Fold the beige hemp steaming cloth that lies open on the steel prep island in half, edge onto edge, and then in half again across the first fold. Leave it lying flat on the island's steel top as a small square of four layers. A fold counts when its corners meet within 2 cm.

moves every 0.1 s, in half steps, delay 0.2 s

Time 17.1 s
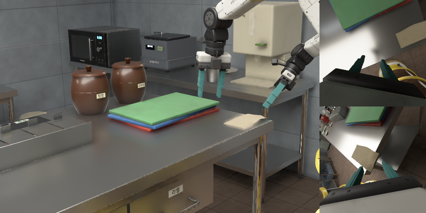C516 R606633707438566459500553585066e697543676 L537604636491599508598507520056e593504564

R496514503466512501500 L454490459498474495500
R497514501465510498500 L455490457498474495500
R495514497465508498500 L453492456498474495500
R492514494465508498500 L452494458498474495500
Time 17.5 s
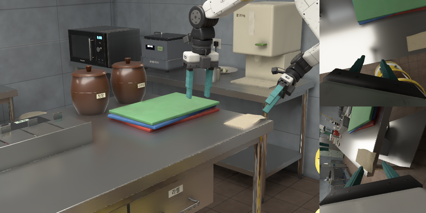C516 R605637709434554448507574567066e695555681 L527602627494600506592503539056e589505563

R492514494464508495500 L454494459497474496500
R493512492464506495500 L456494459496474495500
R494508490464506495500 L462496465496476495500
R494506490464504495500 L468496470497476496500
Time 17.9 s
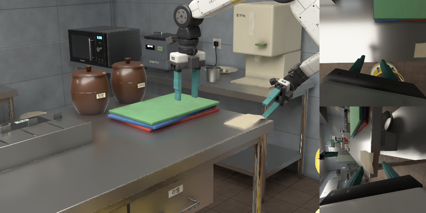C516 R604640708432541439513589545066e690568684 L517601619497600503583501556056e584508562

R495504493464504495500 L478496477497474496500
R498504495471502496500 L486498484497478496500
R500500496486500497500 L493500492498488499500
hold
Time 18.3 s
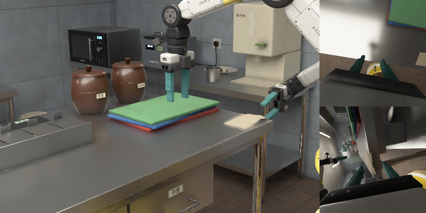C516 R603642707432527432518596520066e686581685 L511600614500600500571500570056e581511563

L502498496
hold
R495498493
R481500477
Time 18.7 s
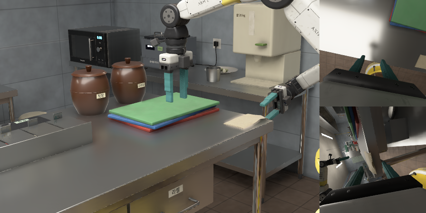C516 R603641707432526431518596519066e686581685 L511600614500600500570500571056e581511564

R470500467
R470498467
R477498475
R489498486
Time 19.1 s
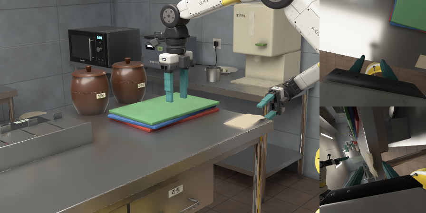C516 R597642701432526431518597519066e685578685 L511600614500600500570500571056e581511564

hold
hold
R501498498500500500460
R501498498500500500460
R501498498500500500460
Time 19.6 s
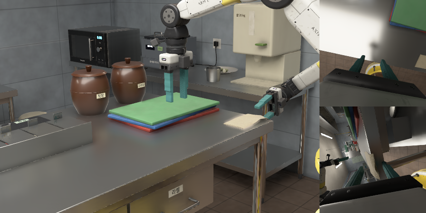C516 R596642700432526431518597519066e685577685 L511600614500600500570500571056e581511564

hold
R502498496500500500460
R502498496500500500476
hold
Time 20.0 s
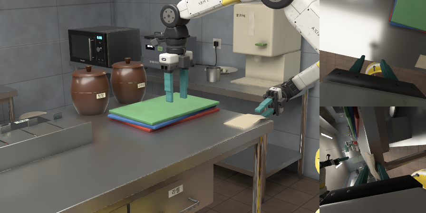C516 R596642700432526431518597519026e685577685 L511600614500600500570500571056e581511564

hold
hold
R499498497500500500497
hold
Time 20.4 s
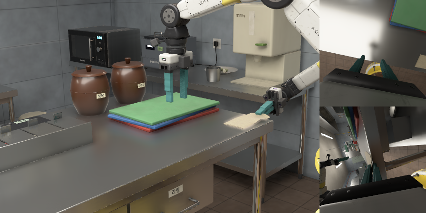C516 R596642700432526431518597519007e685577685 L511600614500600500570500571056e581511564

R501498498500500500505
hold
hold
hold
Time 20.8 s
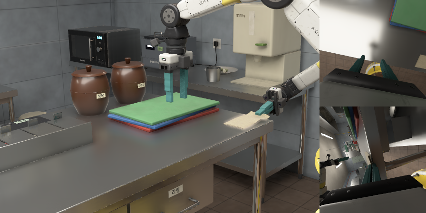C516 R596642700432526431518597519003e685577685 L511600614500600500570500571056e581511564

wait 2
R500496496500500500495
R500492496503500499500
R499486497512500490500
R500484496522500480500
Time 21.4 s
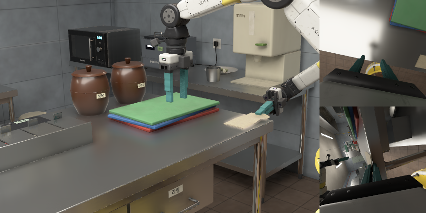C516 R596641700432526431518597519006e685576685 L511600614500600500570500571056e581511564

R496480494526500475500
R496478494527500473500
R495478493527500473500
R494478490527500473500
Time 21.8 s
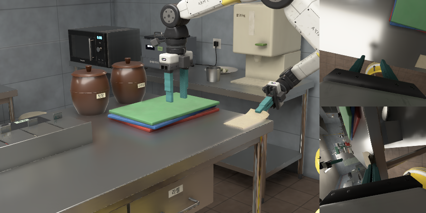C516 R595638699437546437532589533003e683558681 L511600614500600500570500571056e581511564

R492476489527500473500
R490474488527500473500
R488476485527500473500
R485476481527500473500
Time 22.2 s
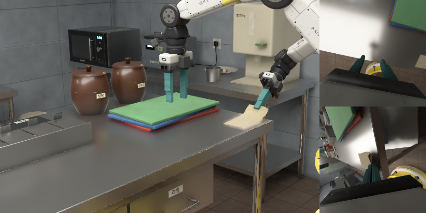C516 R593633697449569449548572549003e677539673 L511600614500600500570500571056e581511564

R482474478527500473500
R481472477527500473500
R477476475527500473500
R474484471527500473500
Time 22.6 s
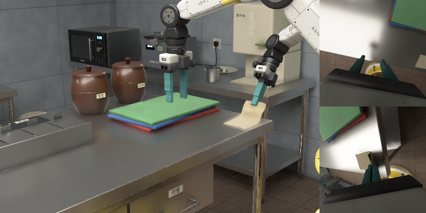C516 R590628693464586464560550562003e668525661 L511600614500600500570500571056e581511564

R471492469527500473500
R472498468527500473500
R472504468527500473500
R472508468527500473500
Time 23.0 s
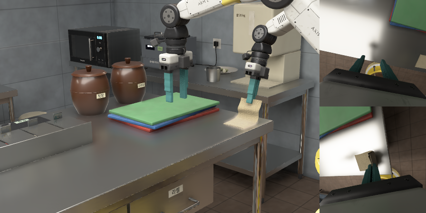C516 R584626688483597483568524569003e655518648 L511600614500600500570500571056e581511564

R472516468527500473500
R472520470527500473500
R476524472527500473500
R478524473527500473500
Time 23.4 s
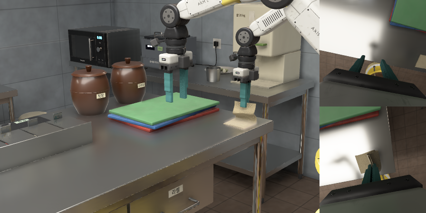C516 R577628681502600503570496571003e639518636 L511600614500600500570500571056e581511564

R477526475527500473500
R477526475527500473500
R483526480527500473500
R489524486525500477500
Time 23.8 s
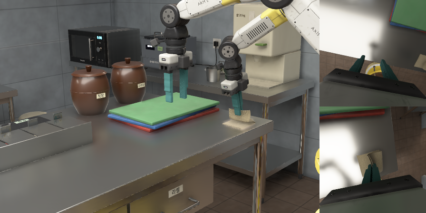C516 R571634675522595522567469568003e623527623 L511600613500600500570500571056e581511564

R495514488516500486500
R497504492
hold
hold
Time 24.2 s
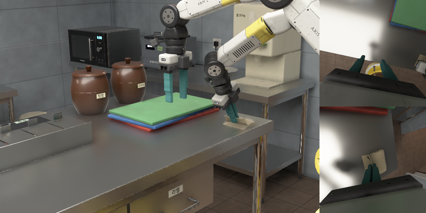C516 R569638672535586536561450561003e614534616 L510600613500600500570500571056e581511564

hold
hold
hold
R504500500
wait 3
R502492501500500500533
R502486501
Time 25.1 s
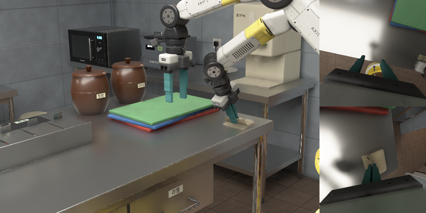C516 R569638672535587536561450562003e614534616 L511600613500600500570500571056e581511564

R501484498
R498484495
R496482491
R493480487499500502540
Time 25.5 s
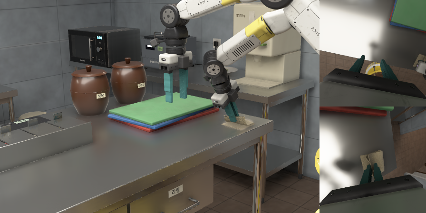C516 R568636672535587535561450562021e615533616 L511600613500600500570500571056e581511564

R490470488490500511540
R491454491481500520524
R492432498475500523500
R492418503474500525500 L504498500
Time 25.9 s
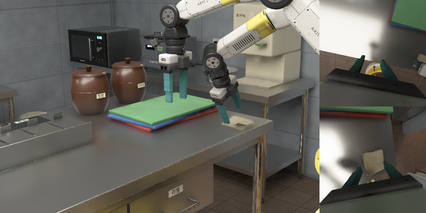C516 R566629670529591529564459565080e619527618 L510600613500600500570500571056e581511564

R492422507476500526500
R495436509476500526500
R497452510475500523500
R500464509476500521500
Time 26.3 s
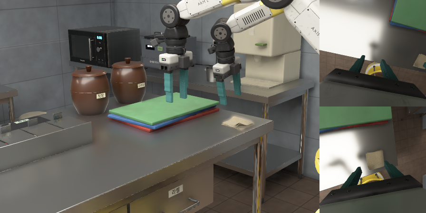C516 R563613671510599512569484570080e632518626 L511600613500600500570500571056e581511564

R503482504484500514500
R502492501
hold
R503500499
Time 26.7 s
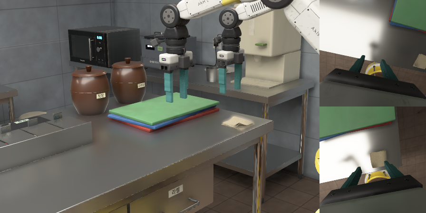C516 R563608672500600500570500571080e638516631 L511600614500600500570500571056e581511564

R506502501502500501460
R516510513502500501460
R527522527500500500460
R538536540
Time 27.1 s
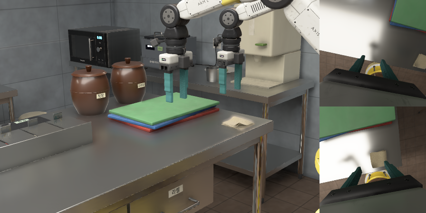C516 R564609673500600500570500571080e639516631 L511600614500600500570500571056e581511564

R545548548500500500460
R547558549500500500460
R541562543500500500469
R531560532
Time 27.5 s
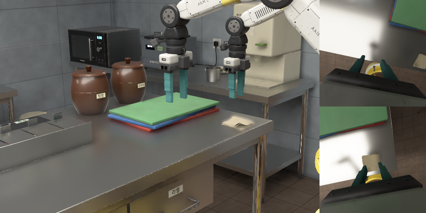C516 R571618682500600500570500571040e640517635 L511600614500600500570500571056e581511564

R521554520
R511544510
R504532505
R501526498
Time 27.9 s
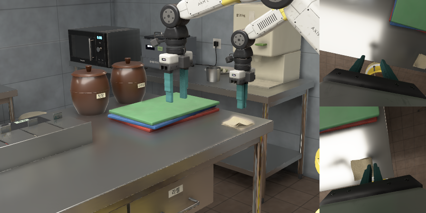C516 R577632688500600500570500571009e640522642 L511600614500600500570500571056e581511564

R500524496
R494520490
R489518486
R488516485
